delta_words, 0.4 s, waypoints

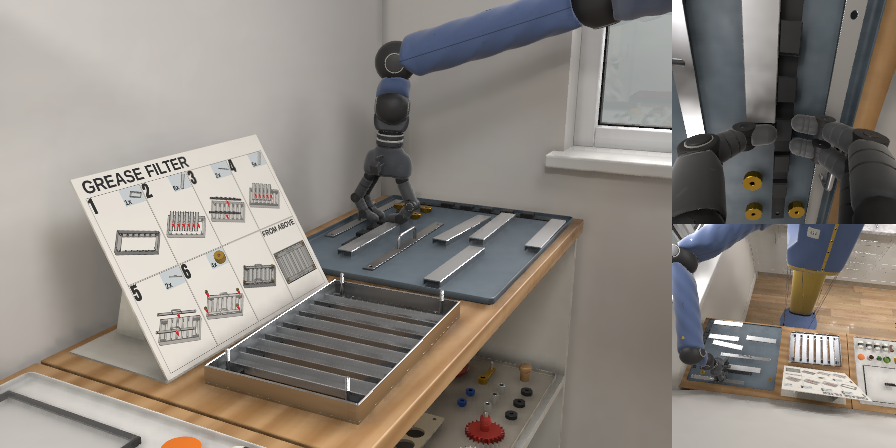R 105 475 1662, -6 100 4, -86 -7 50, 15, tips 0 -20 158, 15 18 160, -15 18 160. Base. Camera 488, 0 28 96, 100 1 0

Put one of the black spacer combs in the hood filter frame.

R right 1 up 36 near 3 ccw 2 close 15t500505497i500497497m500496498
